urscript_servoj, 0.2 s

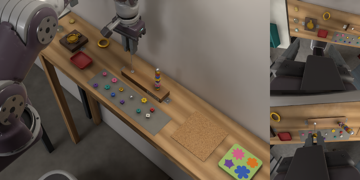R joints -14 61 7 76 0 36 7, 536 -71 148, 0 0 -100, 13 -99 0, 16. L joints 0 37 10 96 0 37 0, 490 188 258, 0 0 -100, 0 -100 0, 94. Torso joints 905. Base. Camera -2 -655 976, 41 44 -80, 69 -72 -5
servoj([-0.2437, 1.0716, 0.1190, 1.3231, 0.0004, 0.6238, 0.1136]) # right
rq_move(212) # right
servoj([-0.0035, 0.6498, 0.1728, 1.6685, -0.0018, 0.6499, 0.0048]) # left
rq_move(0) # left
set_torso([0.905])
set_base([0.000, 0.000, 0.0000])

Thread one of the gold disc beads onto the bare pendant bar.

servoj([-0.2430, 1.0752, 0.1185, 1.3199, 0.0006, 0.6242, 0.1128]) # right
rq_move(255) # right
set_base([0.000, 0.000, -0.0003])
